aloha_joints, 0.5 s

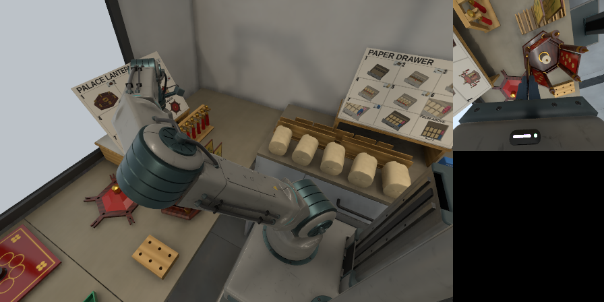R joints 129 -52 90 99 52 84 60, 541 -26 1064, 0 0 -100, -96 27 0, 3. Torso joints 513. Base. Camera 101 339 1525, 34 -63 -70, -87 -49 1
[2.256, -0.901, 1.574, 1.728, 0.905, 1.473, 1.040, 0.03, 0.513, 0.000, 0.000, 0.000]

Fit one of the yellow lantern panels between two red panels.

[2.269, -0.955, 1.650, 1.807, 0.977, 1.371, 0.999, 0.00, 0.513, 0.000, 0.000, 0.000]
